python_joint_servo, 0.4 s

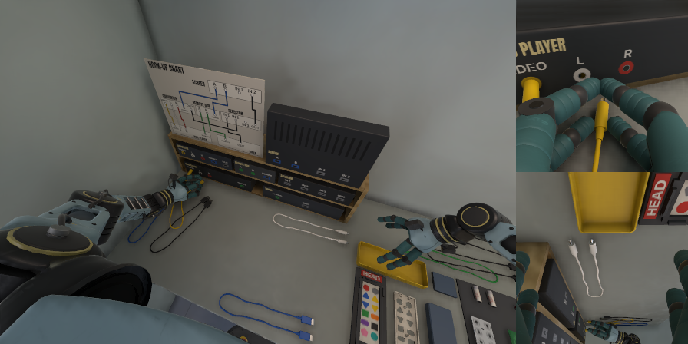R joints 63 46 -85 73 107 -62 -169, 515 -193 922, -4 50 -87, -100 -8 0, 112, tips 19 -66 131, 19 66 131, -19 66 131, -19 -66 131. L joints 29 51 -89 33 -122 -50 -60, 512 503 827, 93 -20 -31, -21 -98 0, 0, tips 19 4 133, 19 -8 133, -19 -14 131, -19 12 131. Torso joints 823. Base. Head 26 49. Camera 123 34 1521, 59 29 -75, 43 -90 0
right.servo_j([1.101, 0.806, -1.477, 1.275, 1.872, -1.083, -2.951])
right.gripper.move(0.112)
right.move_thumb(0.019, -0.066, 0.131)
right.move_index(0.019, 0.066, 0.131)
right.move_middle(-0.019, 0.066, 0.131)
right.move_ring(-0.019, -0.066, 0.131)
left.servo_j([0.510, 0.883, -1.555, 0.584, -2.135, -0.876, -1.041])
left.gripper.move(0.000)
left.move_thumb(0.019, 0.004, 0.133)
left.move_index(0.019, -0.008, 0.133)
left.move_middle(-0.019, -0.014, 0.131)
left.move_ring(-0.019, 0.012, 0.131)
torso.move(0.823)
base.move(0.000, 0.000, 0.000)
head.move(0.449, 0.850)

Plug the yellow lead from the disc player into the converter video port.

right.servo_j([1.101, 0.804, -1.478, 1.273, 1.872, -1.084, -2.951])
left.servo_j([0.511, 0.877, -1.557, 0.574, -2.139, -0.879, -1.035])
left.move_thumb(0.019, -0.005, 0.128)
left.move_index(0.019, 0.005, 0.127)
left.move_middle(-0.019, -0.004, 0.128)
left.move_ring(-0.019, 0.001, 0.127)
head.move(0.448, 0.850)
